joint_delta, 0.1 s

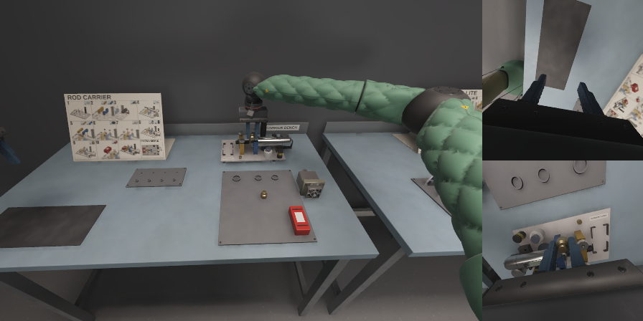R joints 95 28 -94 89 -86 88 -122, 848 -46 127, -1 0 -100, -5 100 0, 23. L joints 77 96 -65 117 97 -99 -65, 527 638 215, 0 0 -100, 100 6 0, 62. Torso joints 625. Base. Head 0 38. Camera 148 5 540, 79 0 -62, 0 -100 0

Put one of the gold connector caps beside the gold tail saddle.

R511452497410509505457477 L501500501500501500500500 B500500500
